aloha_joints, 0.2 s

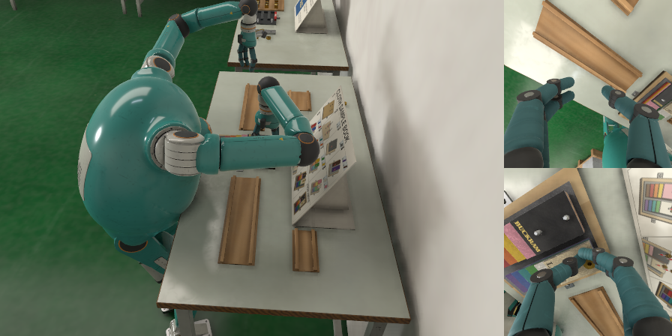R joints 99 34 -65 108 86 -98 139, 396 14 908, 0 0 -100, 70 -71 0, 0, tips 0 -11 144, 12 -5 141, -12 16 147. L joints 80 89 -35 102 -79 109 -46, 449 381 1042, 0 0 -100, 13 -99 0, 40, tips 0 29 145, 12 -28 146, -12 -28 146. Torso joints 431. Base. Camera -58 -1113 1813, 26 72 -64, 94 -33 1
[1.391, 1.557, -0.614, 1.784, -1.372, 1.898, -0.802, 0.32, 0.000, 0.029, 0.145, 0.012, -0.028, 0.146, -0.012, -0.028, 0.146, 1.729, 0.593, -1.136, 1.885, 1.500, -1.706, 2.429, 0.00, 0.000, -0.011, 0.144, 0.012, -0.005, 0.141, -0.012, 0.016, 0.147, 0.431, 0.000, 0.000, 0.000]

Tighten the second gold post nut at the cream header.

[1.392, 1.556, -0.615, 1.784, -1.372, 1.899, -0.800, 0.31, 0.000, 0.029, 0.146, 0.012, -0.027, 0.146, -0.012, -0.028, 0.146, 1.724, 0.595, -1.130, 1.884, 1.499, -1.716, 2.590, 0.00, 0.000, 0.010, 0.132, 0.012, -0.011, 0.137, -0.012, -0.008, 0.136, 0.431, 0.000, 0.000, 0.000]
